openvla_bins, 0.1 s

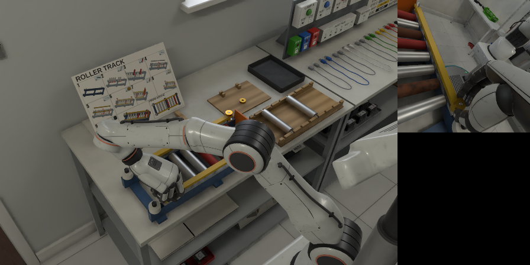R -112 200 1220, -1 72 69, 98 15 -15, 19, tips 23 48 176, 33 92 178, 9 84 175, -14 57 86, -30 57 78. Base. Camera 1106, 0 -72 -70

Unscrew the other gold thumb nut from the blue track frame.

128 128 128 128 97 98 0 128 128 128 128 128 128 128 128 128 128 128 128 128 128 128 128 128 128
